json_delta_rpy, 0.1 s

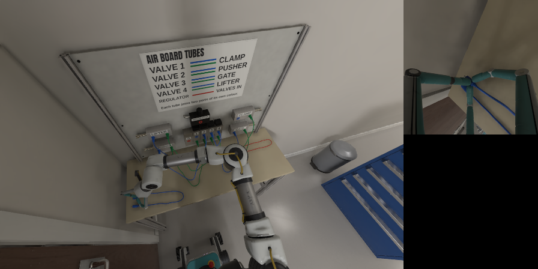R 512 268 15, 8 54 -84, -10 -83 -54, 7, tips 0 -6 163, 11 3 167, -12 5 167. Base. Head -16 53. Camera 222 -24 862, 57 -17 -80, -28 -96 0

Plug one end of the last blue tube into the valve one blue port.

{"arm": {"position": {"x": 0.2, "y": -4.4, "z": 9.5}, "rotation": {"roll": -0.1, "pitch": -1.3, "yaw": -3.2}, "grip": 0.00}}
